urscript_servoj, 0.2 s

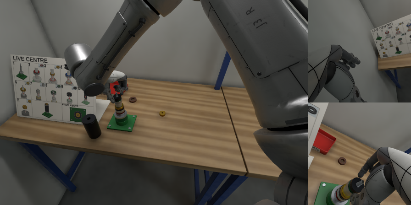R joints 125 28 -122 108 93 -70 144, 636 -47 168, 0 -1 -100, 64 -76 1, 25, tips 14 22 134, 17 80 135, 7 46 76, -11 43 68. L joints 16 108 30 104 106 -94 26, 459 524 501, 0 0 -100, -100 0 0, 104, tips 9 10 133, 25 -112 135, 7 -113 135, -11 -113 131. Torso joints 711. Base. Head -20 41. Camera 133 -25 557, 70 -26 -66, -34 -94 0
servoj([2.1821, 0.4847, -2.1334, 1.8897, 1.6256, -1.2291, 2.5158]) # right
rq_move(194) # right
set_thumb([0.014, 0.022, 0.134]) # right
set_index([0.017, 0.080, 0.135]) # right
set_middle([0.007, 0.046, 0.076]) # right
set_ring([-0.011, 0.043, 0.068]) # right
servoj([0.2871, 1.8845, 0.5186, 1.8139, 1.8470, -1.6379, 0.4591]) # left
rq_move(0) # left
set_thumb([0.009, 0.010, 0.133]) # left
set_index([0.025, -0.112, 0.135]) # left
set_middle([0.007, -0.113, 0.135]) # left
set_ring([-0.011, -0.113, 0.131]) # left
set_torso([0.711])
set_base([0.000, 0.000, 0.0000])
set_head([-0.3513, 0.7239])

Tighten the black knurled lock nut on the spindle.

servoj([2.1728, 0.6293, -2.1909, 2.0533, 1.2454, -1.0001, 2.2835]) # right
rq_move(192) # right
set_middle([0.006, 0.047, 0.079]) # right
set_ring([-0.011, 0.044, 0.071]) # right
servoj([0.2860, 1.8866, 0.5167, 1.8129, 1.8473, -1.6354, 0.4577]) # left
set_base([0.000, 0.000, 0.0001])
